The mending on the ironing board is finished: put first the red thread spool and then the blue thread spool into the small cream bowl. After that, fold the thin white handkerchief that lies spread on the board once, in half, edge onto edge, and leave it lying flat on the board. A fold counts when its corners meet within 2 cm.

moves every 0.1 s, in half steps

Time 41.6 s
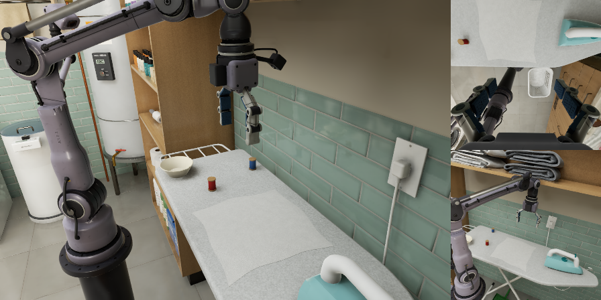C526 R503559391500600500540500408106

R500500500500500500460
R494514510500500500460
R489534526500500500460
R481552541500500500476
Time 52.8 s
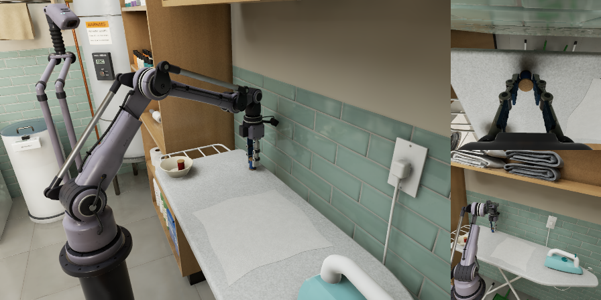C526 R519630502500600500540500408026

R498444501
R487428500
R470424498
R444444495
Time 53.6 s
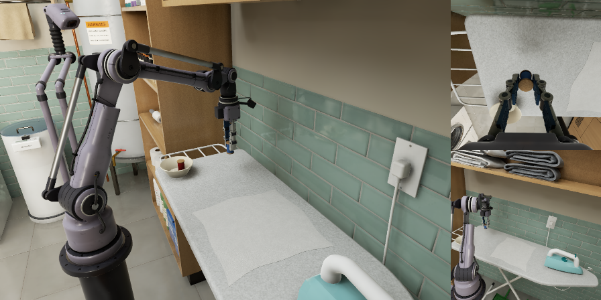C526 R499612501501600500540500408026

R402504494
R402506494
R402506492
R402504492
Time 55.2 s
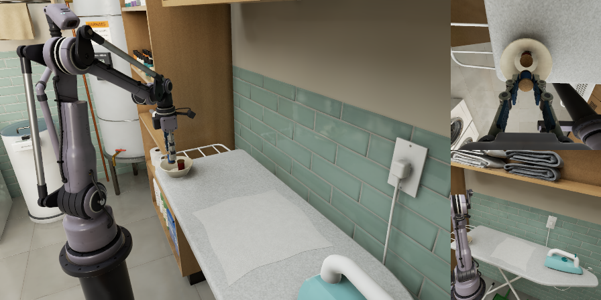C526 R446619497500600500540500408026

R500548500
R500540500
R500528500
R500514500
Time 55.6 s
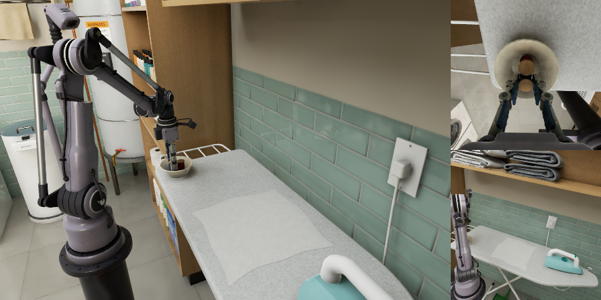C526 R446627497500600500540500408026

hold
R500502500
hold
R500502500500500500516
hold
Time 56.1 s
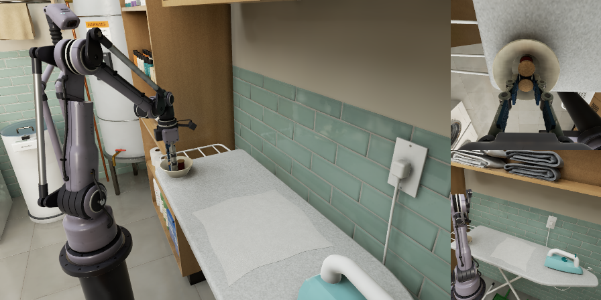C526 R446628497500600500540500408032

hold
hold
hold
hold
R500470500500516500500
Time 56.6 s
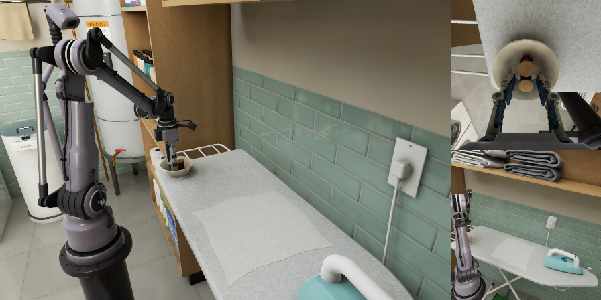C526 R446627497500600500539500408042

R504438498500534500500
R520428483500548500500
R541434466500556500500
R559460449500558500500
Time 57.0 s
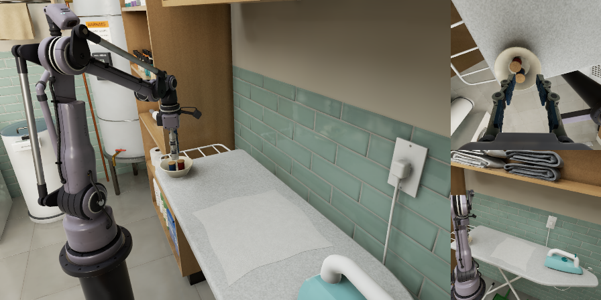C526 R452613492500600500503500400042

R575490435500560500500
R583506429500560500500
R583508429500560500500
R583508430499560498500
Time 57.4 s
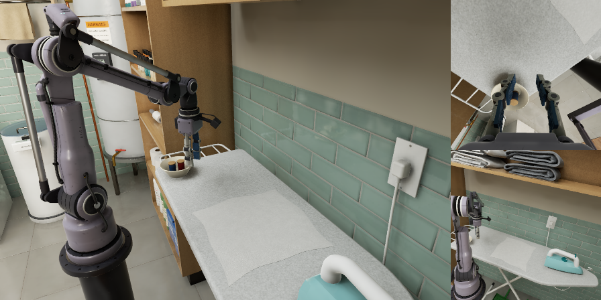C526 R470614477499600501459500409042

R583510430499560498500
R582510431497560499500
R582508431497560499500
R580508432499558498500
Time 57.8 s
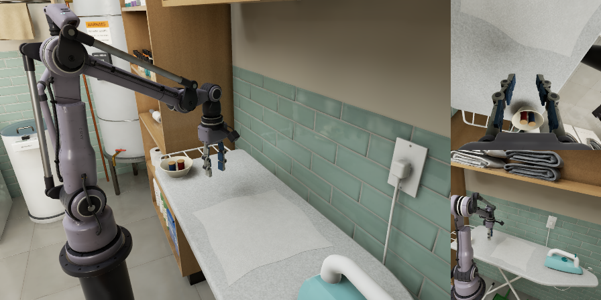C526 R488616462500600500423500437042

R575508437499554498500
R564506445499544498500
R551504458500534500500
R527502477500520500500
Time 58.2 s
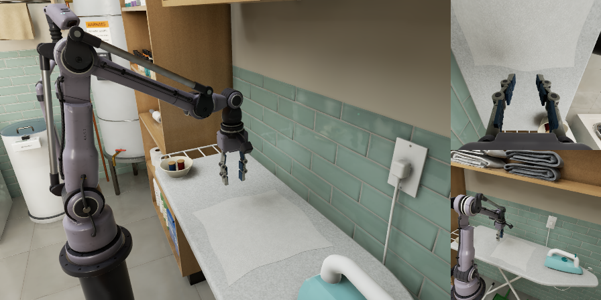C526 R501617451499600501407500463042

R508502494
hold
hold
R500524500499500498540
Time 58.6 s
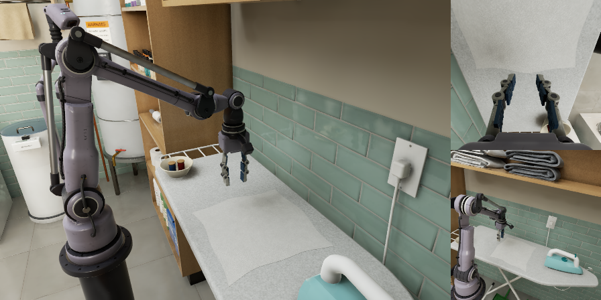C526 R501617451500600501407500464042

R499550498499500498540
R498562496500500500540
R498564496500500500540
R499560498500502500522
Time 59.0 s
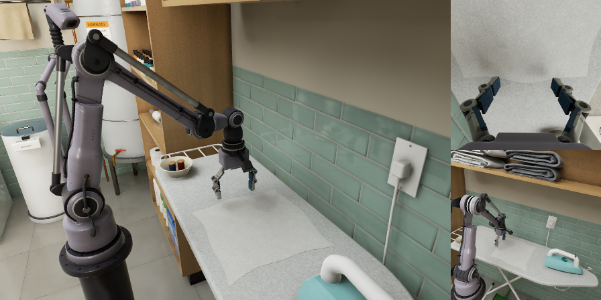C526 R501631450501600500407501464100

R500550500
R500538500
R498526501
R498514501
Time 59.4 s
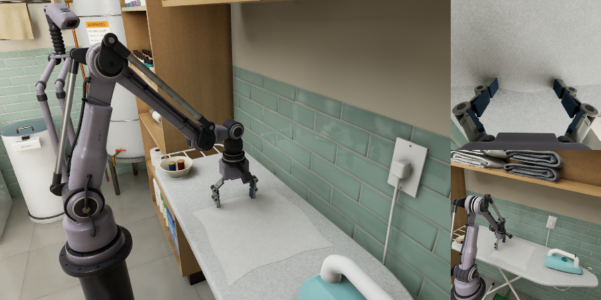C526 R501638450500600500406500465104

hold
hold
R501500502500498500490
R501496502500498500490
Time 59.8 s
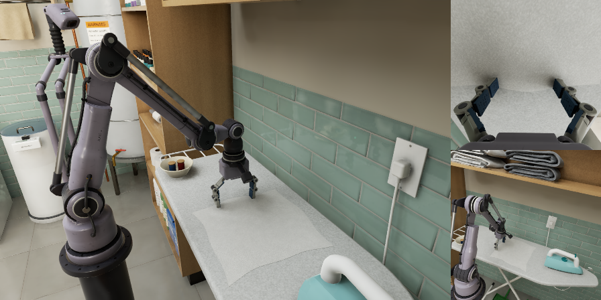C526 R501638450500600500407500464100

R500498500500500500490
R500504500500500500492
hold
hold
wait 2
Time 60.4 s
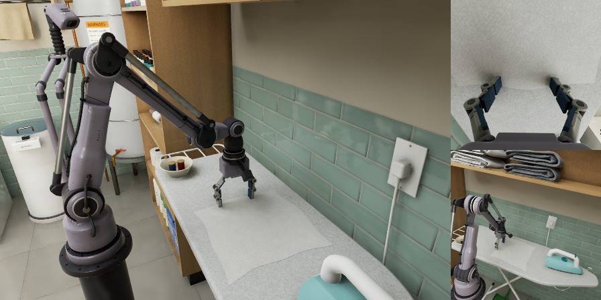C526 R501637450500600500407500464092

R500504500500500500490
R500502500
hold
R500508500500500500496
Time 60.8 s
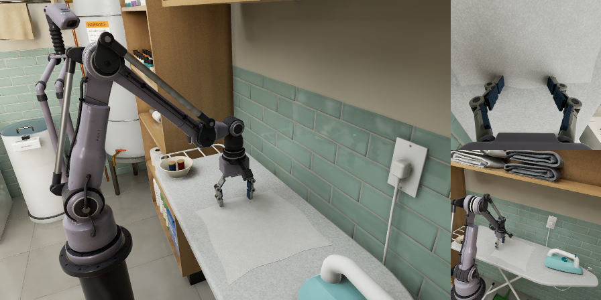C526 R501636450500600501407500464085

hold
R500508500
R500508500500500500490
R500506500499500498490
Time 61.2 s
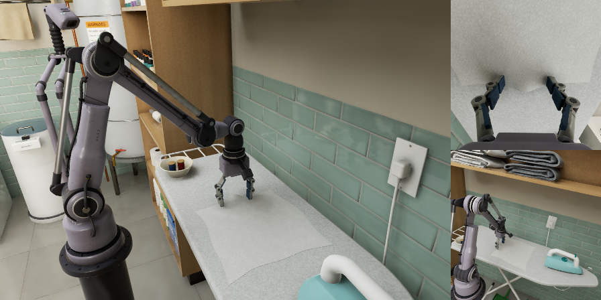C526 R501635450500600501407500464078

R500506500497500499492
hold
R500510500500500500500
hold
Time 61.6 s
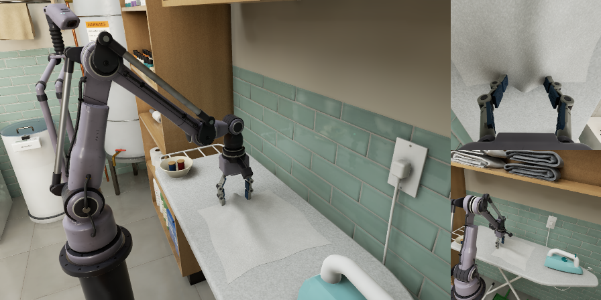C526 R501635450500600500407500464072

hold
R498486501498496501505
R498468501492490502500
R498470501482476505500
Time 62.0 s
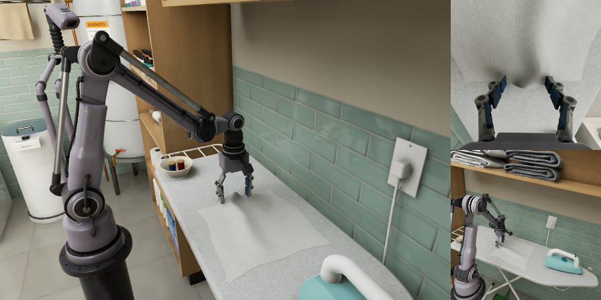C526 R500632450499600498408498461077

R500480500475460508500
R500486500471454510500
R498488501471454508500
R498490501471454508500
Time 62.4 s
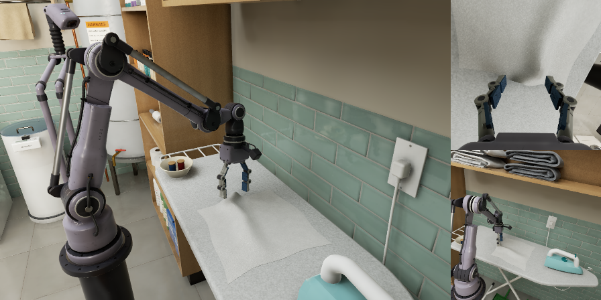C526 R500628450497597477425483436077

R498490501470452511500
R499490503470454511500
R500490504471454508500
R498492505471454508500
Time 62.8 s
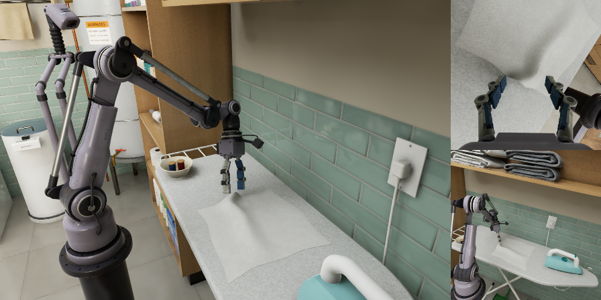C526 R500626451503589455454462420077

R496492506469454509500
R499494507469454509500
R499494507471454510500
R498496510471454510500
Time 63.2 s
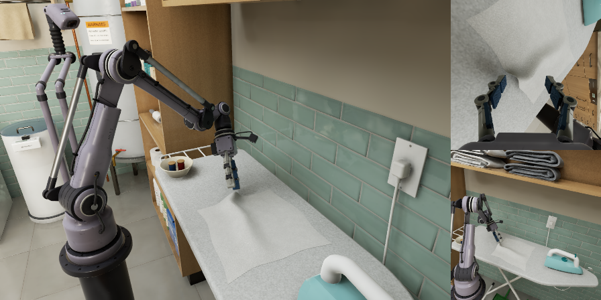C526 R500624452515578439486441421077

R498496510471454508500
R500496509471454508500
R500496509469454509500
R499498512469452509500
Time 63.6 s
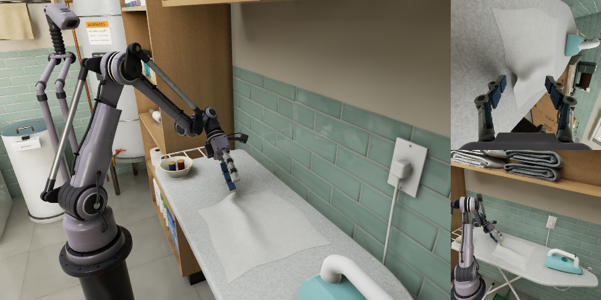C526 R499624454534565431517424437077

R498498510473456509500
R498498505483474506500
hold
hold
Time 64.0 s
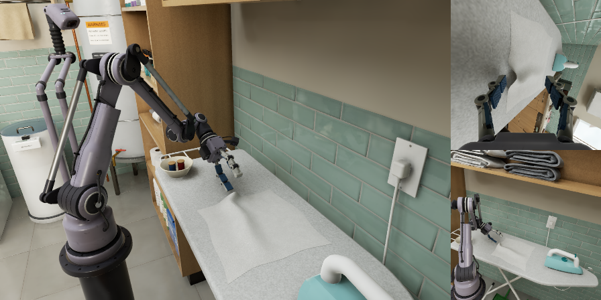C526 R499623456545557432532418453077

hold
R497514504502500499460
R495530507500500500460
R496534505500500500461
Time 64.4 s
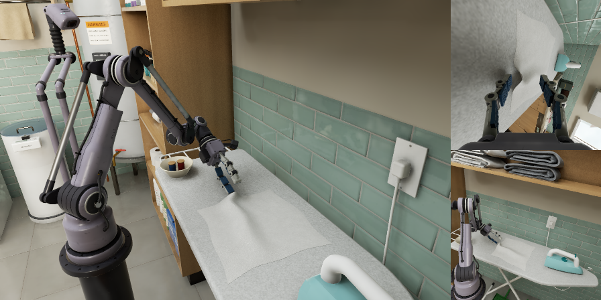C526 R498627457545557432532418453045

R498530496
R503518483
R510508472
R514502466
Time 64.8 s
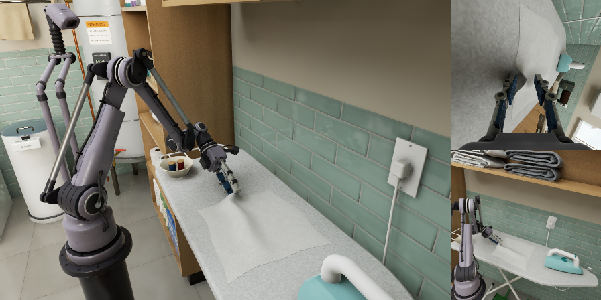C526 R500630453545557432532418452036

R513502469
R508500480
R503500492
hold
hold
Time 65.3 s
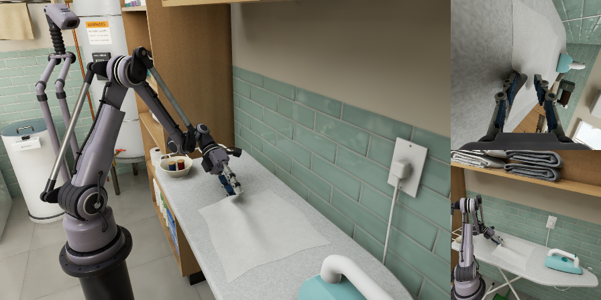C526 R501631449545558432532418452036

R501502497500500500464
R502504495
hold
hold
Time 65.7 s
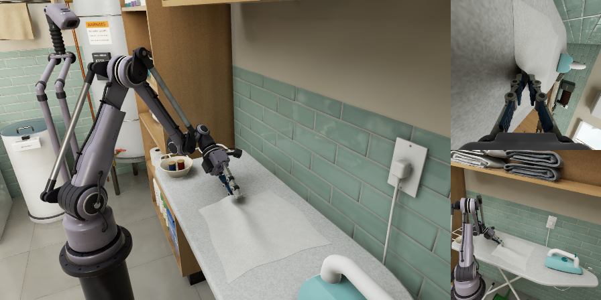C526 R501631449545558432532418452001

hold
hold
hold
R501496493527504500500
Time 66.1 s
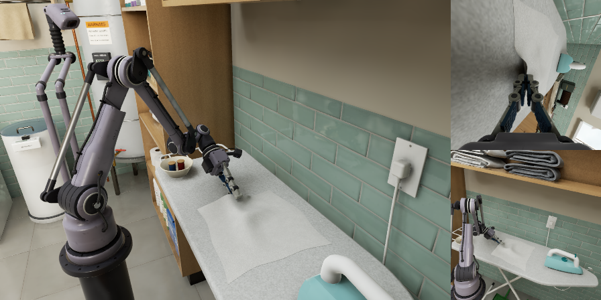C526 R501631449545559433532419450002

R503492487555508501500
R503492485570510514500
R503492485578508525500
R504488482583510531500
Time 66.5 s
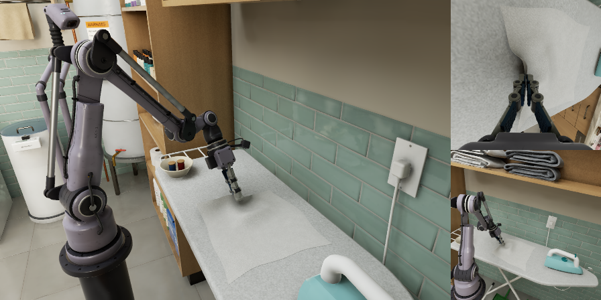C526 R502629445531591471534461414002

R506484477586512532500
R513472469580508529500
R522460460574504525500
R532464434557500518500
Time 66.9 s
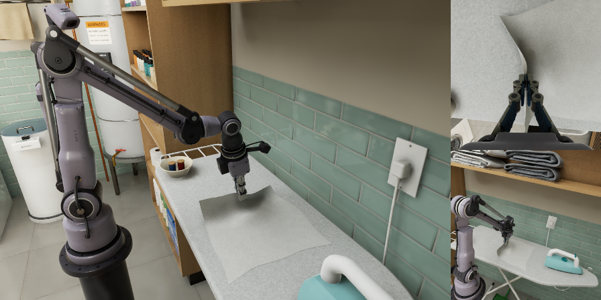C526 R506622437510596526531522408002

R541484396531498509500
R543506370505496502500
R545524360484496495500
R545528360480488492500
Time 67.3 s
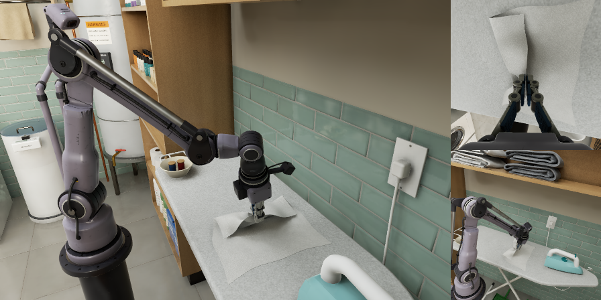C526 R515624409510595529535524409002

R545520360492474497500
R545514373508474507500
R546514398526484516500
R533512433526492516500
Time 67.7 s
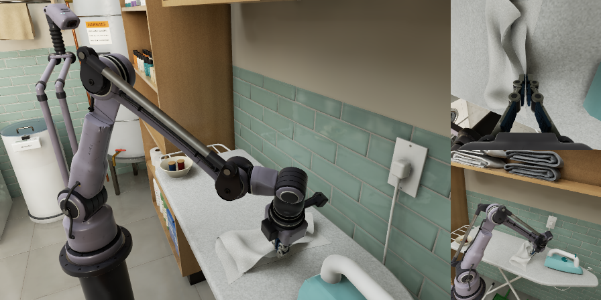C526 R525627384499592540546536419002

R516506469
R504502494501500502500
R499500503500500500500
hold
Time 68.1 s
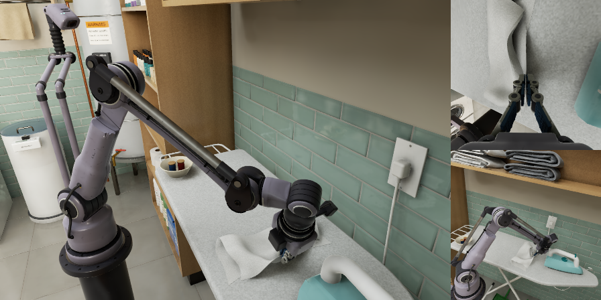C526 R526628382497590543546539420002

hold
R500500500
R500500500500500500540
R500500500500500500540
R500500500500500500540
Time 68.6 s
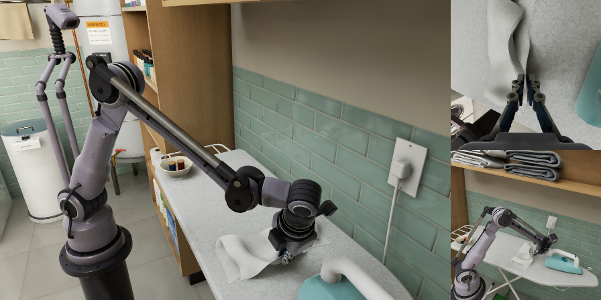C526 R526628382497590542546539420007

R500500500500500500531
hold
hold
hold
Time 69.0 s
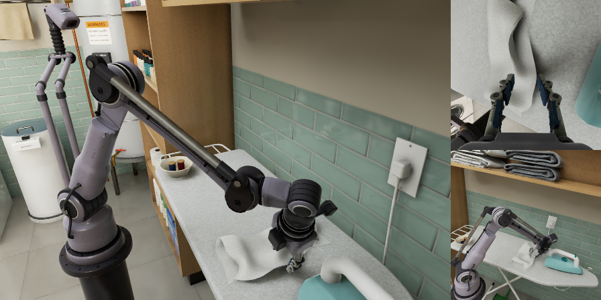C526 R526628382497590542546539420046

R503490489491500496500
R508476480481500489500
R508462480477502489500
R504452487478502491500
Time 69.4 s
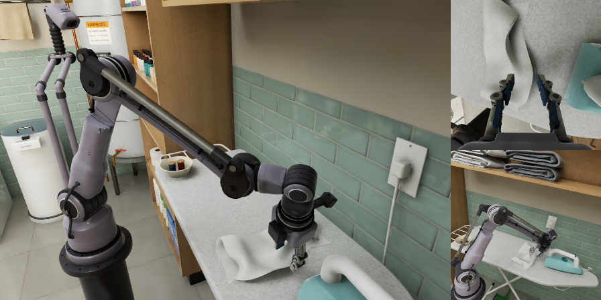C526 R527623379502595532547527416046

R498436496479504498500
R491422505480508501500
R480418513481508503500
R465422520480508506500
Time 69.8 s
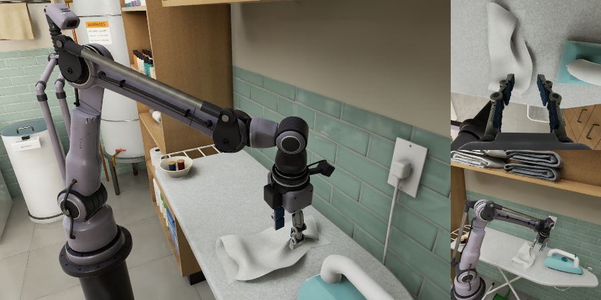C526 R525607379504598517544514411046

R456430527480508506500
R449438528482508505500
R453450526484506504500
R461460520488506504500
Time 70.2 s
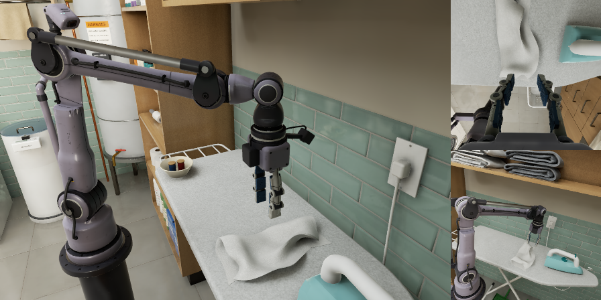C526 R515593385501600503538502408046

R477476512495504503500
R491492505498500501500
hold
hold
